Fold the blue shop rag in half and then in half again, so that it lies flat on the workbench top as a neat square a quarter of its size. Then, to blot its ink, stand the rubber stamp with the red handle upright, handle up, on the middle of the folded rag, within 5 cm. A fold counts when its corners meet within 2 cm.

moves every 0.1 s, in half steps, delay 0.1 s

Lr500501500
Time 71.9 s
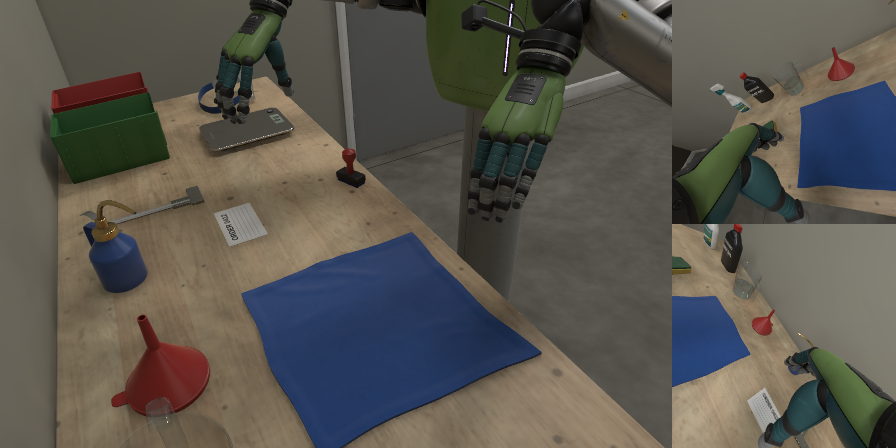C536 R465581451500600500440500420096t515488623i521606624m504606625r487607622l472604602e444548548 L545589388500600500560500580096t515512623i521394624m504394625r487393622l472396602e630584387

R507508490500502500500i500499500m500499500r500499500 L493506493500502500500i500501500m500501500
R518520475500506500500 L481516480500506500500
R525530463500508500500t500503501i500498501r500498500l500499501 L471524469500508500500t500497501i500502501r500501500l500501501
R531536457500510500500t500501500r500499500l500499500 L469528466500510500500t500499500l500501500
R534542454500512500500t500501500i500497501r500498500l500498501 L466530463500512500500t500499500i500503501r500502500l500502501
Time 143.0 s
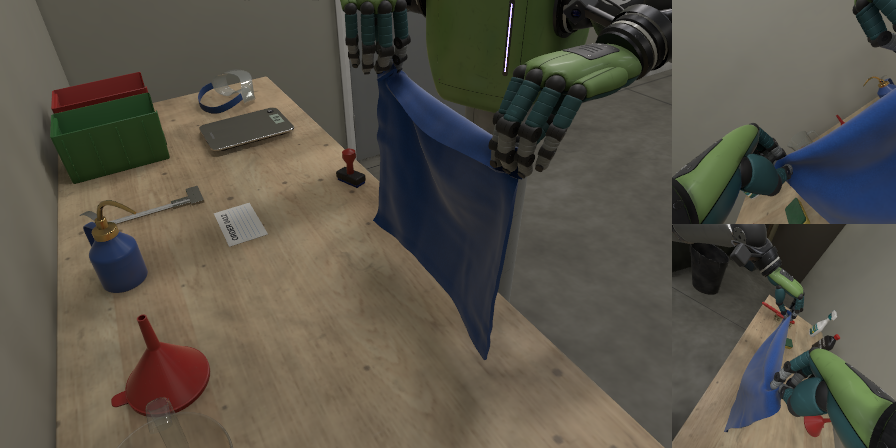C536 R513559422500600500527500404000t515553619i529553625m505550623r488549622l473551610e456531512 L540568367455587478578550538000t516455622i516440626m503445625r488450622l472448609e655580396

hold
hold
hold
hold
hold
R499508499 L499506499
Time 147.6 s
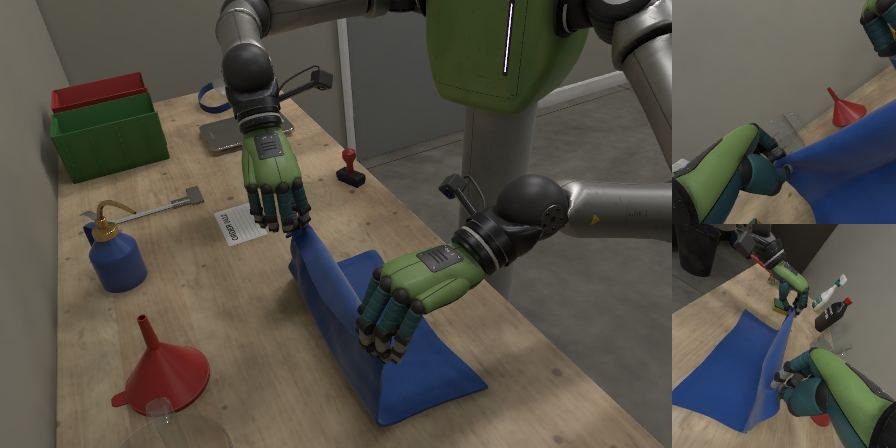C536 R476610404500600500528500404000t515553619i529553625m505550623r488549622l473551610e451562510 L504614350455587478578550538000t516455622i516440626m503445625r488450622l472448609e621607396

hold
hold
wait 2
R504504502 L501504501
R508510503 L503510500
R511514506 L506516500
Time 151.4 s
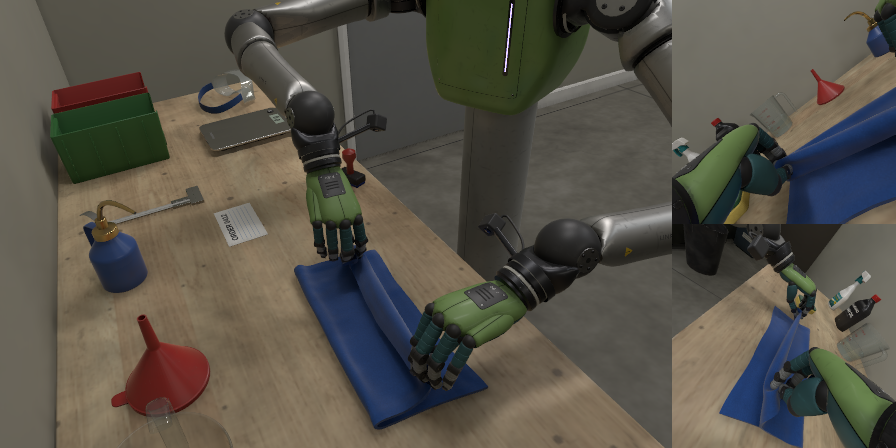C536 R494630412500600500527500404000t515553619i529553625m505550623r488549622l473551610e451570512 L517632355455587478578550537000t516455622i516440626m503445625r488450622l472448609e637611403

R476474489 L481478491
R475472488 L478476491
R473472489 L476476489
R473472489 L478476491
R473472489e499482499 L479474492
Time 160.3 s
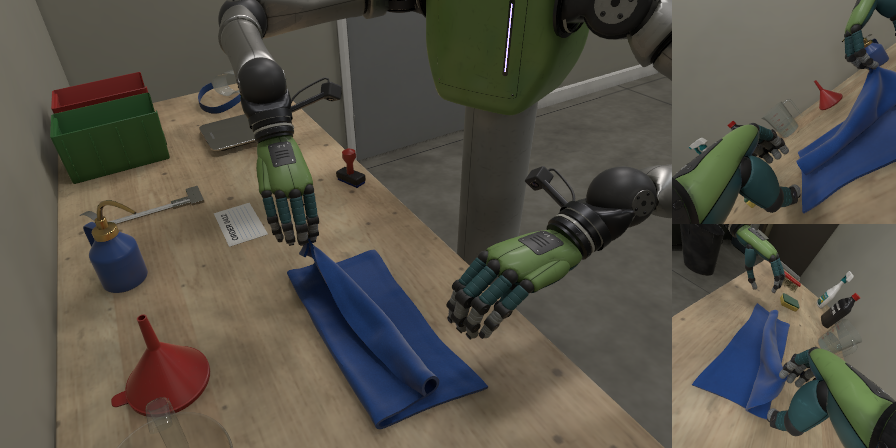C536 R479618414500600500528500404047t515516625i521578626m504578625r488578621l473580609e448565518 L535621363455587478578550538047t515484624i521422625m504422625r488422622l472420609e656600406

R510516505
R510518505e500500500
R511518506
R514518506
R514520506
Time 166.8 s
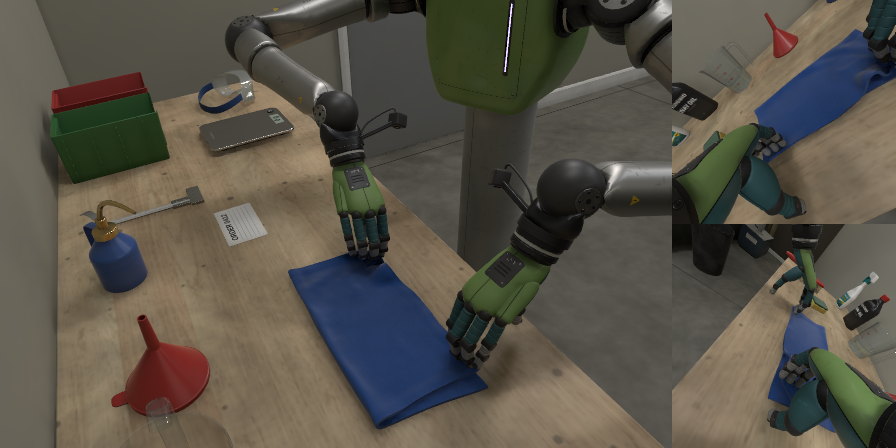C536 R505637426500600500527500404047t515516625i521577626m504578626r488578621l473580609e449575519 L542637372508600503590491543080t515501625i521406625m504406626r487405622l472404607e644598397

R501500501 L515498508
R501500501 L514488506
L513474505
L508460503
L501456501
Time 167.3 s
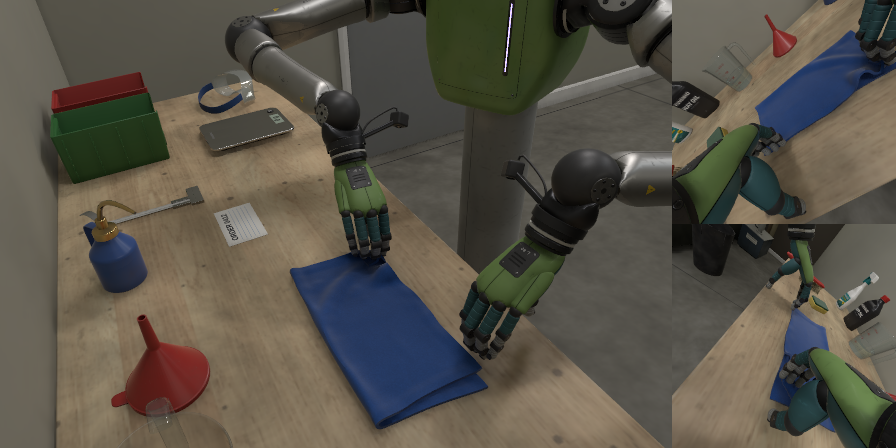C536 R505637427500600500527500404047t515516625i521577626m504578626r488578621l473580609e449575519 L546633374508600503590491543080t515501625i521406625m504406626r487405622l472404607e647594397

L500470500
hold
hold
hold
L493504504
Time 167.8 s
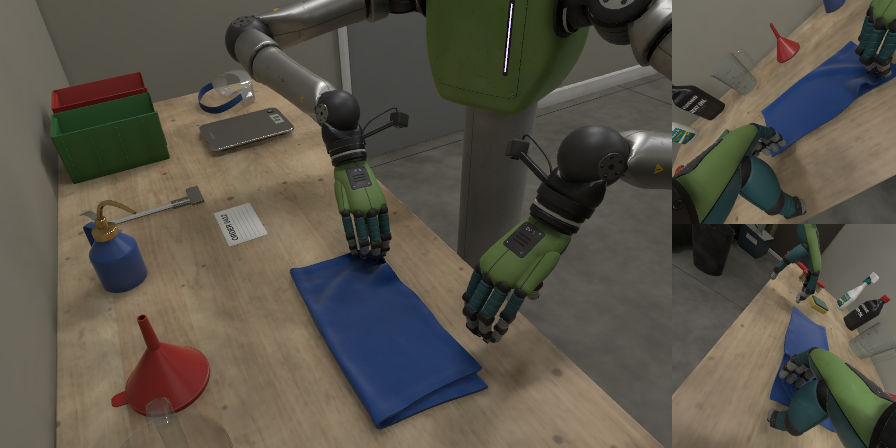C536 R505637427500600500527500404047t515516625i521577626m504578626r488578621l473580609e449575519 L546628374508600503590491543080t515501625i521406625m504406626r487405622l472404607e647593397

L487508509
L485510511
L484512512
L483516511
L484520509
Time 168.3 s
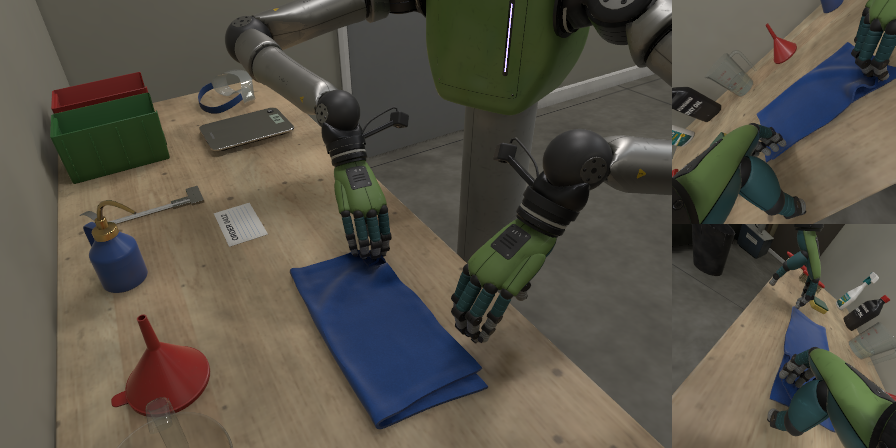C536 R505637427500600500527500404047t515516625i521577626m504578626r488578621l473580609e449575519 L542631377508600503590491543080t515501625i521406625m504406626r487405622l472404607e643597397

L487522509
L491522508
L491520505
L494520503
L499518501
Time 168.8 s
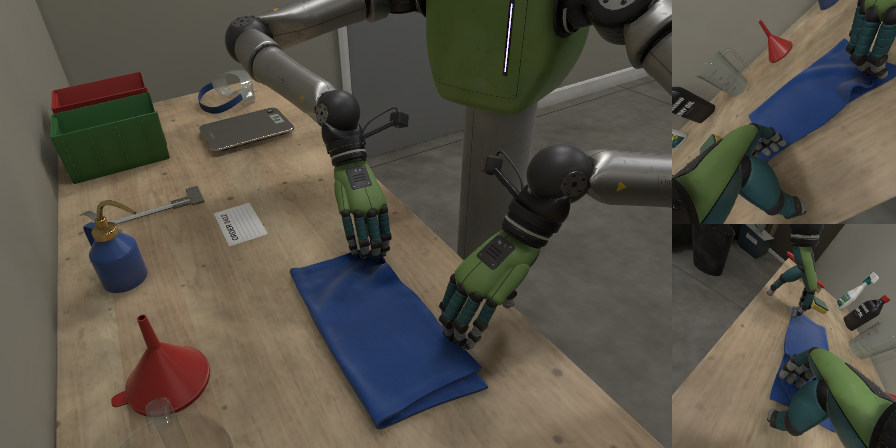C536 R505637427500600500527500404047t515516625i521577626m504578626r488578621l473580609e449575519 L540637379508600503590491543080t515501625i521406625m504406626r487405622l472404607e641600397

L500516500
hold
hold
hold
L500502500
L500504500
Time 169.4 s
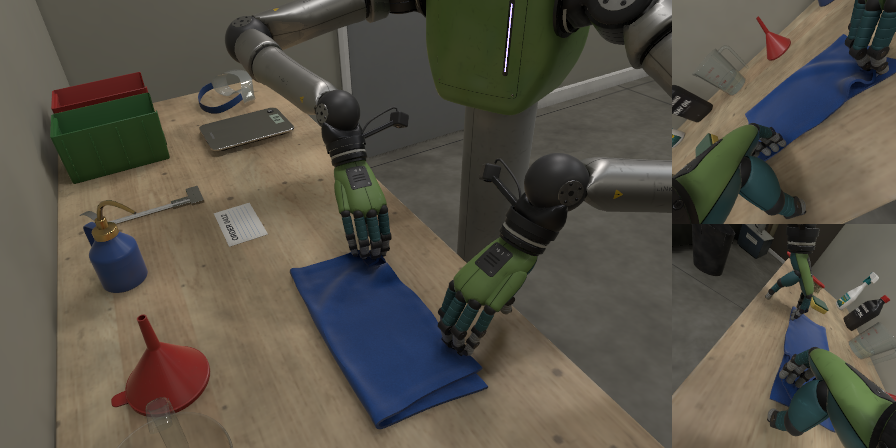C536 R505637427500600500527500404047t515516625i521577626m504578626r488578621l473580609e449575519 L540639379508600503590491543080t515501625i521406625m504406626r487405622l472404607e641601398

L500506500
L500506500
hold
Li499500500
L501504501501500499500
hold
L500502500
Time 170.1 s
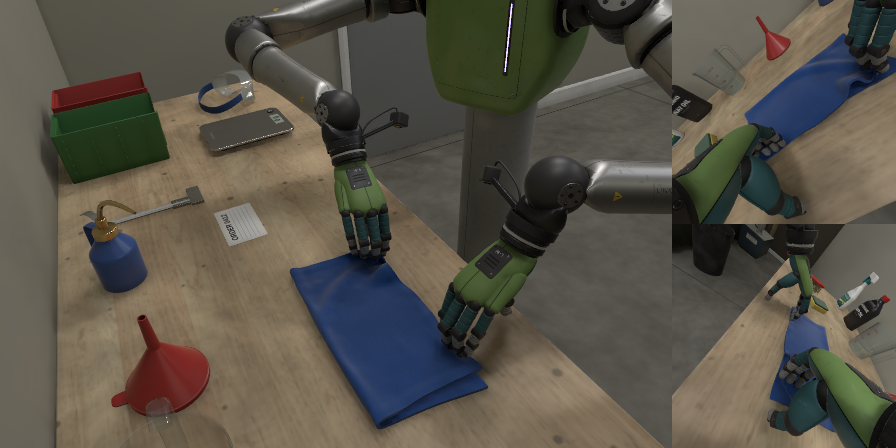C536 R505637427500600500527500404047t515516625i521577626m504578626r488578621l473580609e449575519 L540640379508600504590491543080t515501625i521406625m504406625r487405622l472404607e641601398

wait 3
L500504500
L501504499
L503502497
L503502494m501500500
L504504493i501500500
L504502493
L503502494
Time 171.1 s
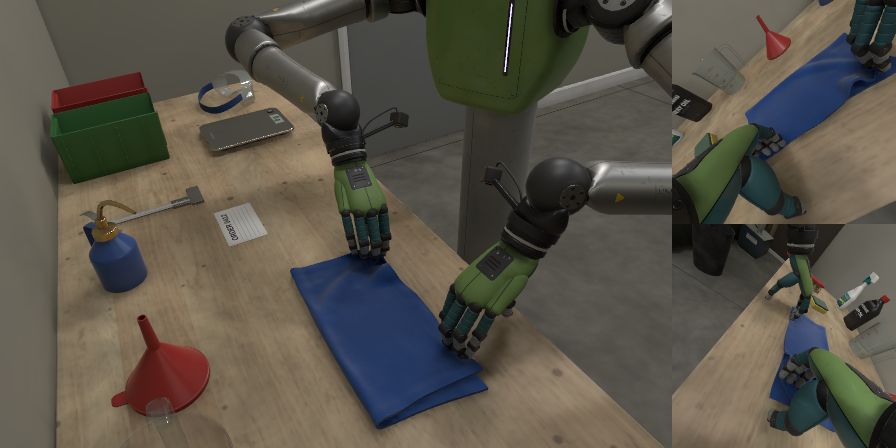C536 R505637427500600500527500404047t515516625i521577626m504578626r488578621l473580609e449575519 L540640378508600504590491543080t515501625i521406625m505406625r488405622l472404607e642601398

L503502494
L503502494m499499500r500500499
L504502493i499500500
L504502493
L503504494
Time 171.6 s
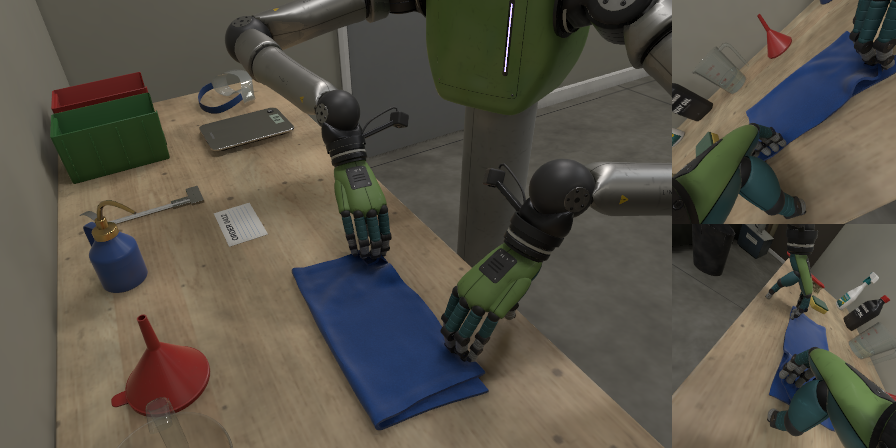C536 R505637427500600500527500404047t515516625i521577626m504578626r488578621l473580609e449575519 L541640376508600504590491543080t515501625i521406625m504405625r488405621l472404607e642600398

L503502494
L503502494m499500500r500500501
L503502494
L503502494
L503502494
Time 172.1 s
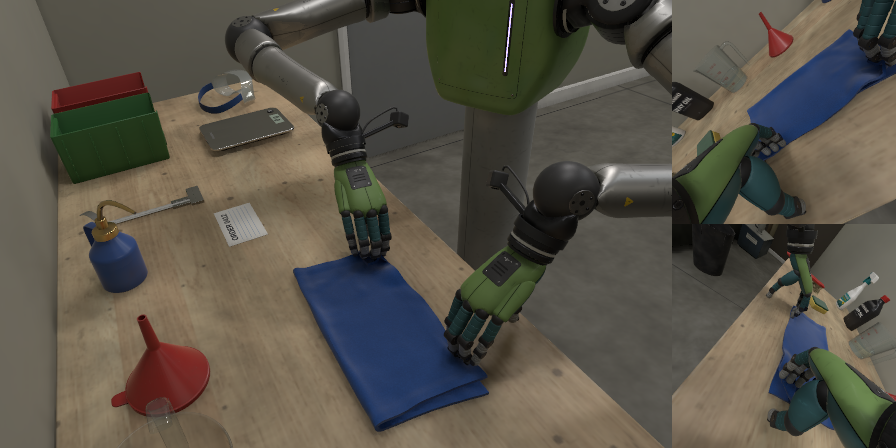C536 R505637427500600500527500404047t515516625i521577626m504578626r488578621l473580609e449575519 L541640375508600504590491543080t515501625i521406625m504405625r488405622l472404607e643600398

hold
hold
hold
R501500499 L500502497
R502498496 L502502496
R503498494 L503502494m500501501
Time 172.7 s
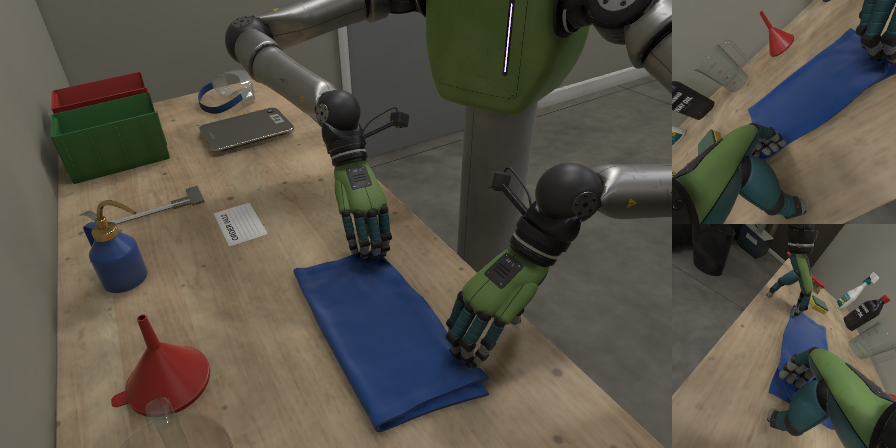C536 R505637426500600500527500404047t515516625i521577626m504578626r488578621l473580609e449575519 L542640374508600504590491543080t515501625i521406625m504406625r488405622l472404607e643599398

R503498494 L503502494
L500502494
R502498496 L500502494i499501499
R503498494 L502504496
R503498494 L503504494m500499500
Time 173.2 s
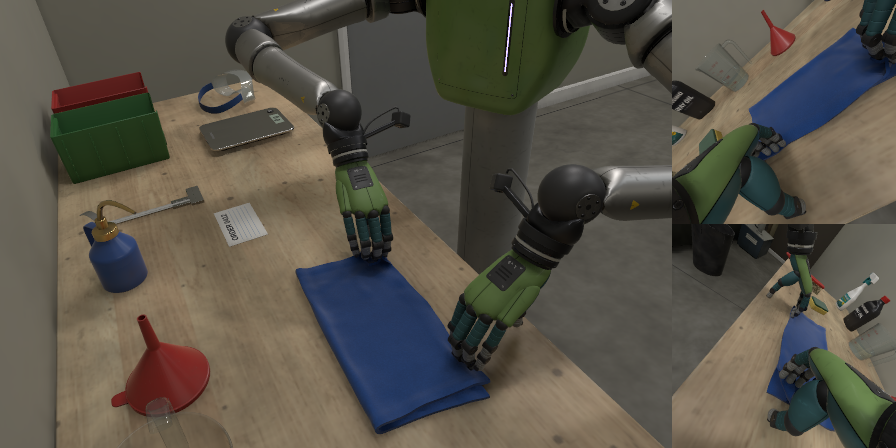C536 R506636425500600500528500404047t515516625i521577626m504578626r488578621l473580609e450575517 L542640373508600504590491543079t515501625i520407625m504407626r488405622l472404607e643599398

R502500496 L503504494i500499500
R502500496 L503504494
R502498496 L503504494
R502498496 L503502494
Li500500501
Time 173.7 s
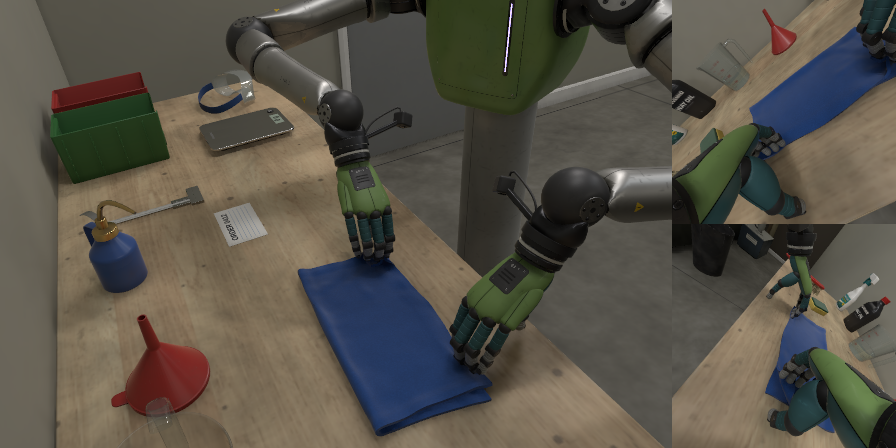C536 R507636424500600500528500404047t515516625i521577626m504578626r488578621l473580609e450575516 L543640371508600504590491543080t515501625i521406625m504406625r488405622l472404607e643599398

Li501500501m499499500
hold
hold
hold
R502500496494500497500t500501500i500499500m500498500r500497500l500498500
R504502493489500497500t500503500i500497500m500496500
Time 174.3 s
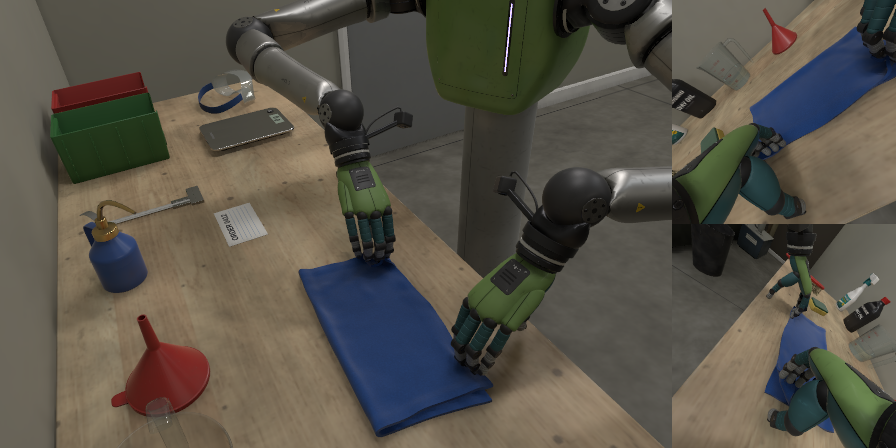C536 R507636424501600498527498404046t515516625i521577626m504578626r488578621l473579609e450575517 L543640371508600504590491543080t515501625i521406626m504406625r488405622l472404607e643599398

R506504492483500497500t500505499i500497499m500498499r500493500l500494500
R507504490482500495500t500502500i500497500m500497500r500498500l500499500
R507504490480500494500t500503499m500498499r500495500l500495500
R506502489478500494500t501509498i500495499m500496499r500496500l500495500 L500504500
R506502489479500495500t500504500i500496500m500496500r500498500l500497500e502530520
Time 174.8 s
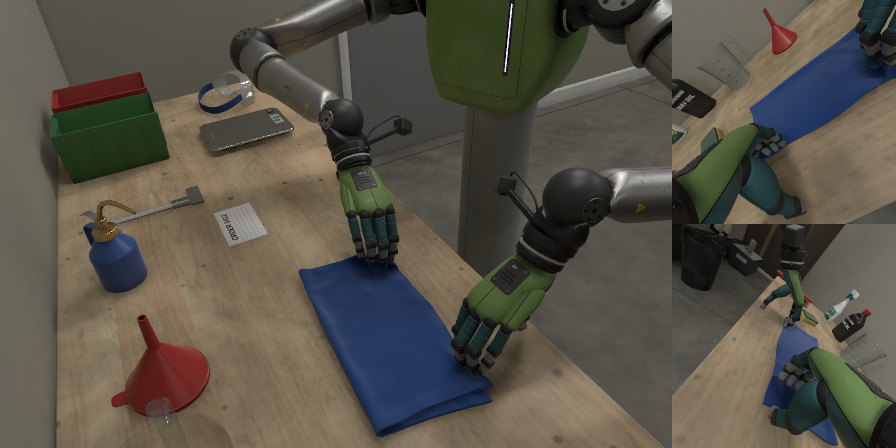C536 R509636420506598481527480406036t515522624i521573625m504573625r488571621l473573609e450583522 L543640371508600504590491543080t515501625i521406626m504406625r488405622l472404607e643599398

R507504490482500495500t500506500i500496500m500498500r500496500l500496500
R507504490483500494500t499497501i500500501r500499500l500499500
R504502493486502497500t500502500i500498500m500498500r500497500l500497500 Li500499499
R502502496493502498500t501512497i500492498m500495499r500496500l500496500 Lm499500500
R501500499497500500500t500502500i500497499m500499500r500499500l500499500
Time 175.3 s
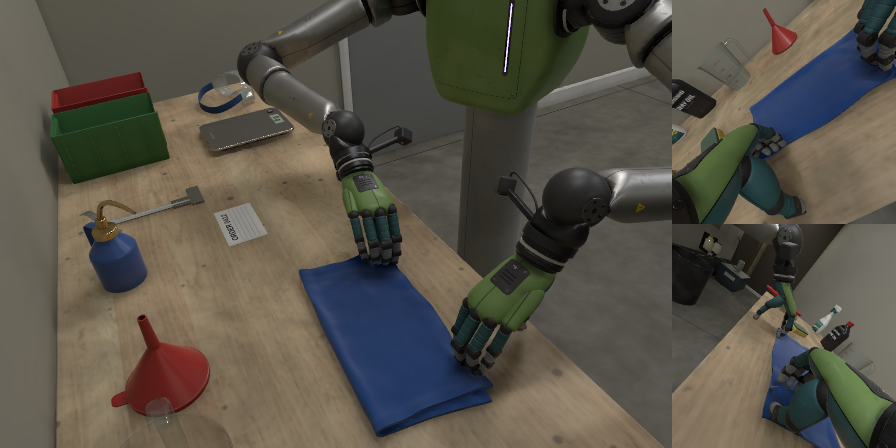C536 R510637418509594468525467409026t515528624i521567625m504569625r488567621l473569609e451590525 L543640371508600504590492543080t515501625i521406625m504406625r488405622l472404607e643599398

Rt500497501i500501500m500500501r500502500l500502500
Rm500501501
Lm499500501
R500502500t500499500 Li500500501
R500504500
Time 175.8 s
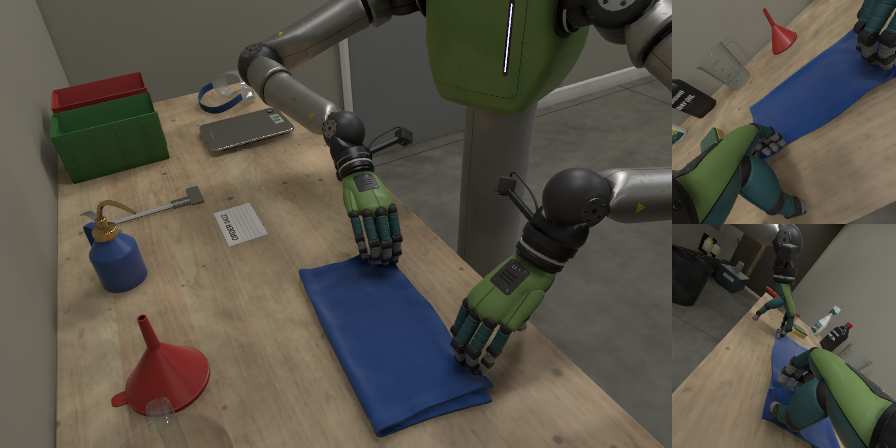C536 R510637418509594467526466409028t515525624i521568625m504569626r488569622l473571609e451591525 L543640371508600504590492543080t515501625i521406625m504406625r488405622l472404607e643599398

R499506499
R499506499
R500506500
R500508500
R500508500
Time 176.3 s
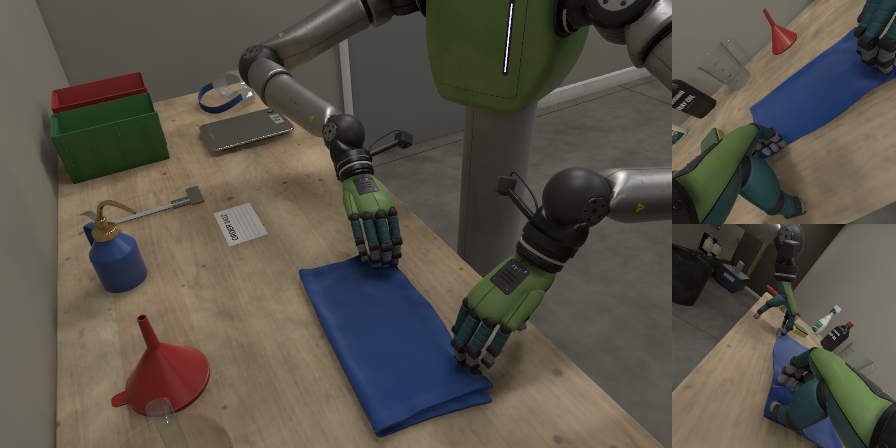C536 R510639418509594467526466409028t515525624i521568625m504569626r488569622l473571609e452592526 L543640371508600503590492543080t515501625i521406626m504406625r488405622l472404607e643599398

R500506500
R501508499 Li501499499
R499510499
R500500500t500498501 L500500500500500500500m499500500
hold
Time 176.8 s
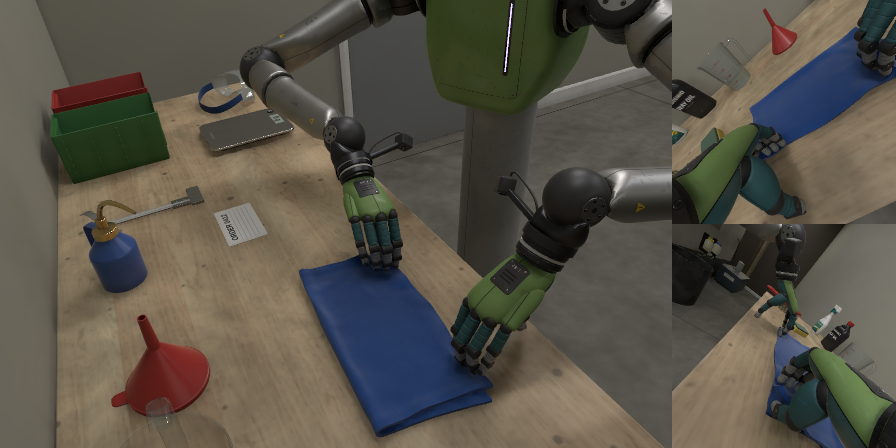C536 R510639418509594468526466409027t515527624i521568625m504569626r488569622l473571609e452592526 L543640371507600503590492543080t515501625i521406625m504406626r488405622l472404607e644599398

Rt500497501
hold
Rt500497500
Li500500501
hold
R499502499t500497501 Li500501501
R499504499 L500502497
Rt500496501 L502502496m501500500
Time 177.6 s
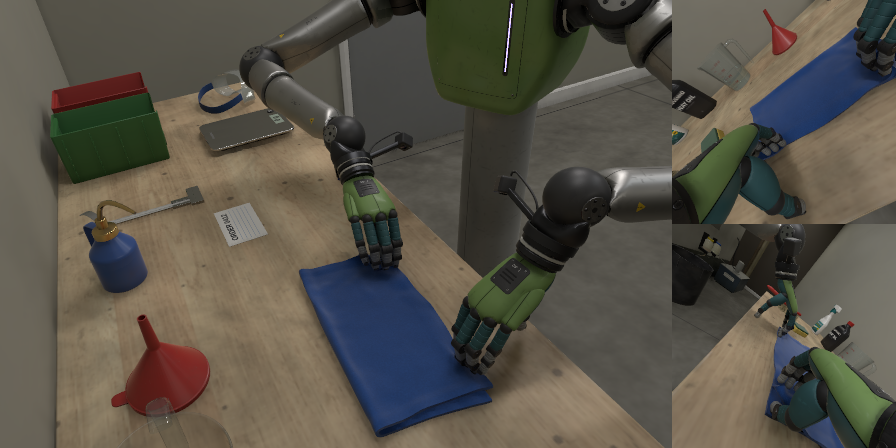C536 R510639418509594467526466409028t515526624i521568625m504569626r488569622l473571609e452592526 L543640371507600503590492543080t515501625i521406626m503406625r488405622l472404607e644599398

L503502494
L502502493
L502502493i499500499
L502502493
L503502492m499500500
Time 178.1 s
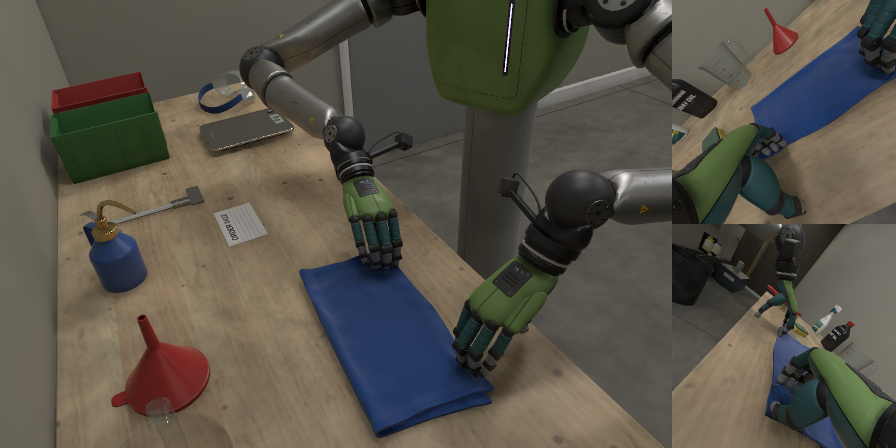C536 R510639418509594468526466409028t515526624i521568625m504569626r488569622l473571609e452592526 L543640370507600503590492543079t515501625i521406625m505406625r488405622l472404607e644599398

L503502492
Rt499495500 L502502493
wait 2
Li500499500
hold
Rt499495501i500501500m500501499r500501500l500501500
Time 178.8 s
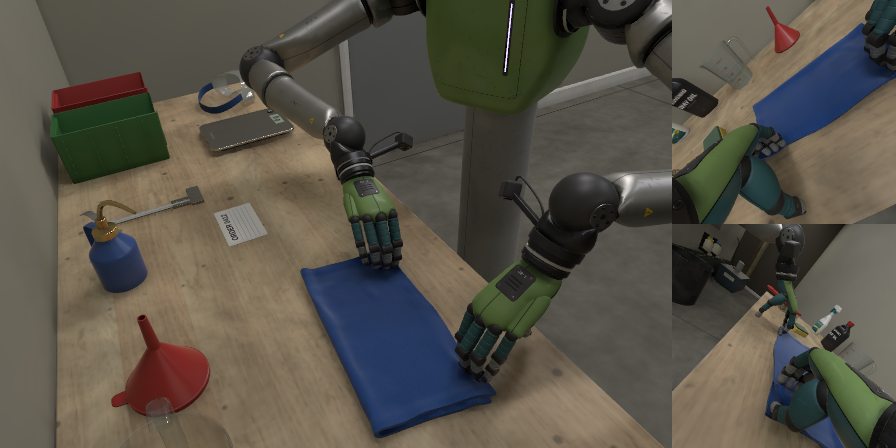C536 R510639418509594467526466409028t515525624i521568625m504569626r488569622l473571609e452592525 L544640368507600503590492543080t515501625i521406625m504406625r488405622l472404607e644598398

R500500500503502500500t499494501
R501496499507504502500t499493501i500502500r500502500l500502500
R502492496510504502500i500501500m500501500r500501500
R503488494513504502500t500493500i500502500m500502500r500502500l500502500
R502486493514506503500t501498500
R502486490517508503500i500504500m500504500r500504500l500504500 Li501499501
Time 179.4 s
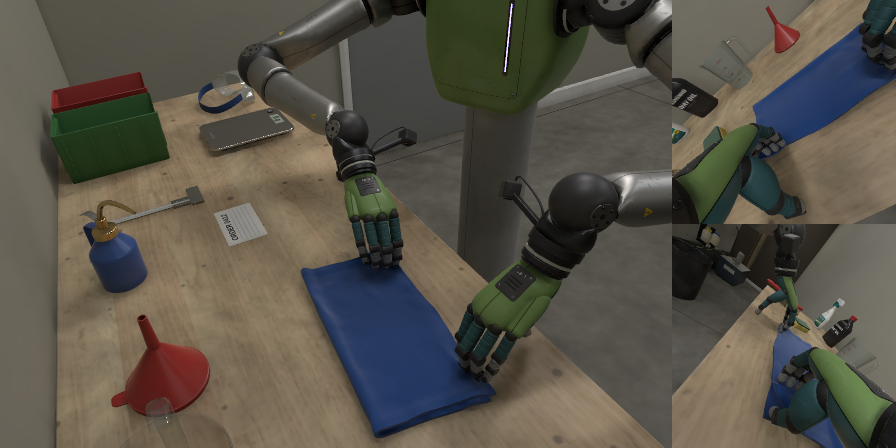C536 R511637417506597475523475406038t514518625i521571625m504571625r488571622l473573609e452588520 L544640368507600503590492543080t515501625i521406625m504406625r488405622l472404607e644598398

R500490486524510502500t501502500
R499492484531514504500t500500499i500504500m500504500r500504500l500504500
R498494483531514504500t500498499i500504500m500504500r500504500l500504500
R499494482530514505500t500498500i500502500r500502500l500502500
R498496480528514504500t500496500i500504500m500504500r500504500l500504500
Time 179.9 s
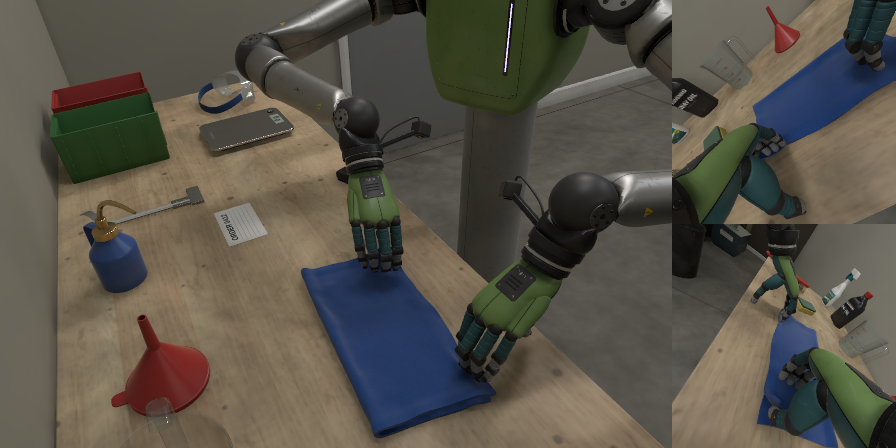C536 R510635414502600500512499401044t515518624i521576625m504576625r488577622l473579610e456579506 L544640368507600503590492543080t515501625i521406626m504406625r488405622l472404607e644598398

R496498481525512504500 Li500500499
R496498484523510504500t500496500i500504500m500503500r500504500l500504500
R499498487517508503500
R499498493510504502500
Li501500500
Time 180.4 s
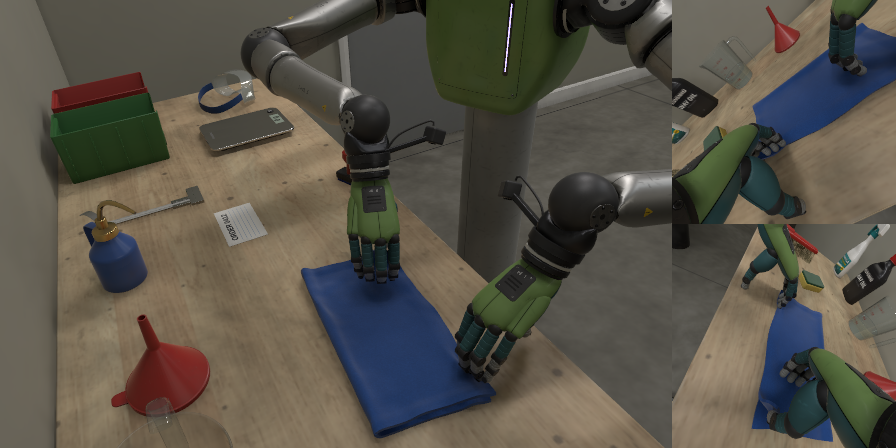C536 R510635411500598520502520402052t515513624i521580625m504580625r488581622l473583610e461576496 L544640368507600503590492543080t515501625i521406625m504406625r488405622l472404607e644598398

hold
hold
R500496500 L500490500
R500488500497498500500e496488501 L500478500
R501482501496496501500 L502468496
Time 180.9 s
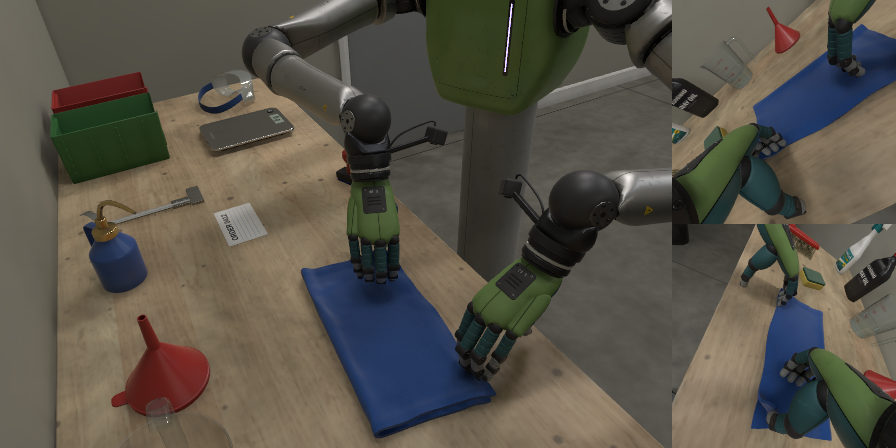C536 R510633411500598520502520402053t515513624i521581625m504580625r487581622l473583610e461574496 L544638368508600503590492543080t515501625i522406625m504406625r488405622l472404607e644598397

R501480501496496501500i500501500m500501500r500501500 L506466492i499500500
R499480499494496500500 L512466486
R496478496494494500500t500498500i500502500m500502500r500502500l500502500 L516468482
R496478493492492500500i500501500 L521472475
R496480490492492500500i500502500m500502500r500502500 L527476470
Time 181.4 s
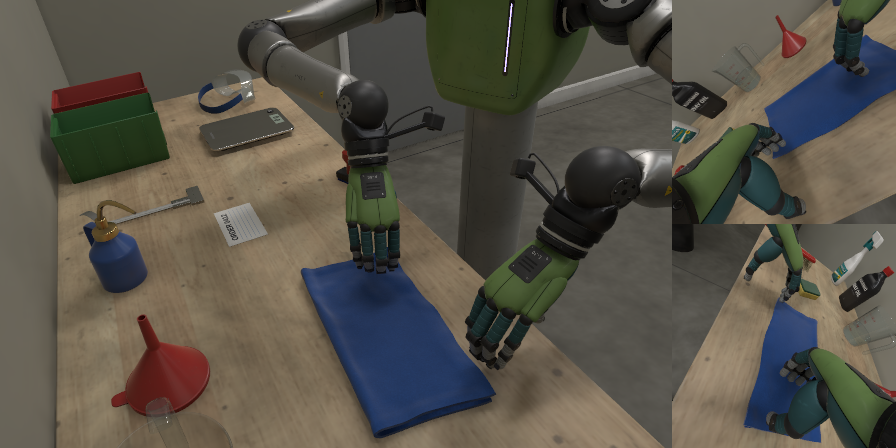C536 R509628410498599514508514401056t515511624i521582625m504582625r487583622l473585610e459572498 L547629364508600503590492543080t515501625i521406625m504406625r488405622l472404607e646593396

R495484488494494500500i500501500 L528480468
R493484487494494500500t500499500i500502500m500502500l500501500 L528482468
R493486487493494498500i500501500 L525486471
R495488491496496498500 L521490475
R496494496 L512496486
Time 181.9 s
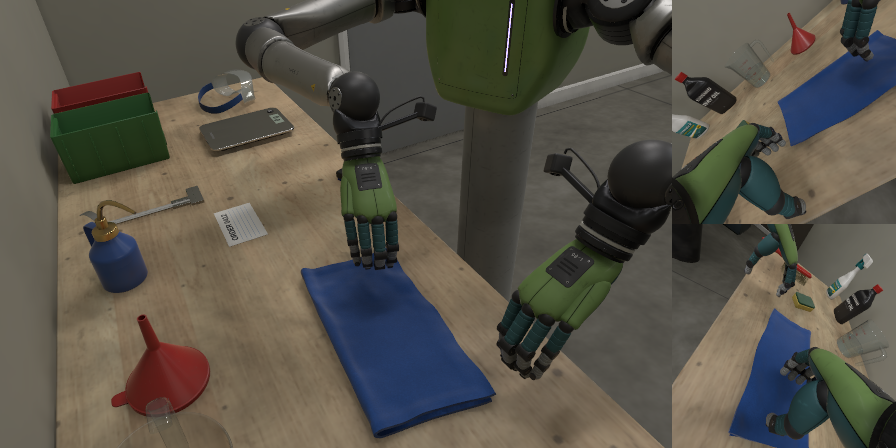C536 R507624407498600509513509401059t515510624i521584625m504584625r487584622l473587609e459571499 L554625356508600503590492543080t515501625i521406625m504406625r488405622l472404607e649589396

R499498499
L500500500
hold
Rt500502500i500497500m500497500r500498500l500498500 Lt500498500i500502500m500502500r500502500l500501501
R497500500499498501500t500504500i500498500m500499500l500497500 L496500507500508500500t500497500i500503500m500501500l500502501
R493500501t501510500i500495500m500498500r500495500l500495500 L490500512500516500500t500490501i500506501m500503500r500504500l500504502
